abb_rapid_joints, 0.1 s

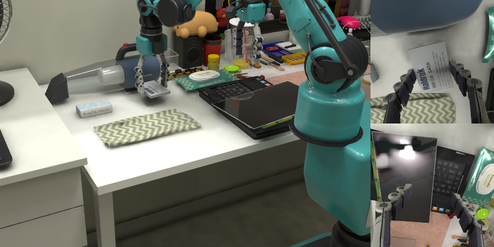R joints -39 23 125 0 90 -51, 430 140 161, 0 0 -100, 100 -1 0, 80. L joints 21 43 134 0 90 -16, 572 387 54, 0 0 -100, 9 -100 0, 69. Torso joints 82. Camera -734 978 672, 78 -42 -47, -47 -88 2
T_ROB_R: MoveAbsJ [-38.7,23.2,124.6,-0.1,90.0,-50.8], vmax, fine, tool0;
T_ROB_R: g_MoveTo 80.3;
T_ROB_L: MoveAbsJ [21.1,43.0,133.7,0.3,89.8,-16.2], vmax, fine, tool0;
T_ROB_L: g_MoveTo 68.9;
Set_torso [82.0];

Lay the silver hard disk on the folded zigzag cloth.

T_ROB_L: MoveAbsJ [24.7,38.7,135.0,0.3,89.9,-21.3], vmax, fine, tool0;
T_ROB_L: g_MoveTo 59.3;
